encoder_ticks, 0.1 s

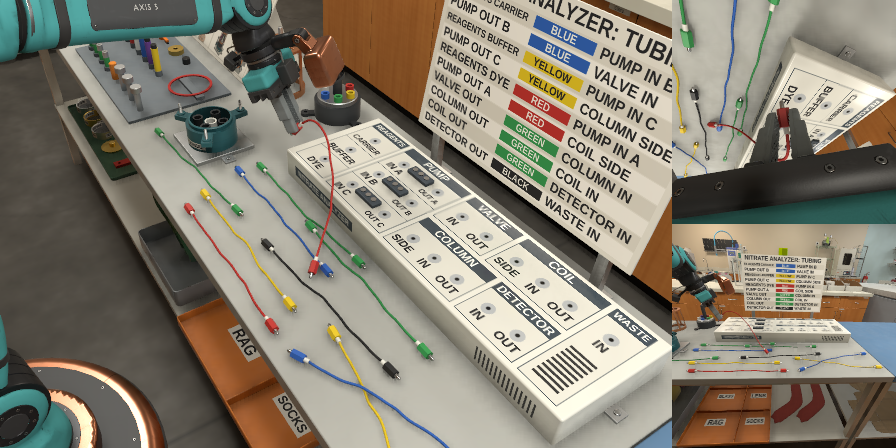R joints -6 -1 104 -23 68 75, 684 -13 142, 20 -35 -92, 87 48 0, 14. Camera 105 -848 769, 48 59 -65, 78 -63 0
1976,2039,3237,1784,2824,2896,14

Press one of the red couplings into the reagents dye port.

1966,2035,3252,1729,2790,2904,0
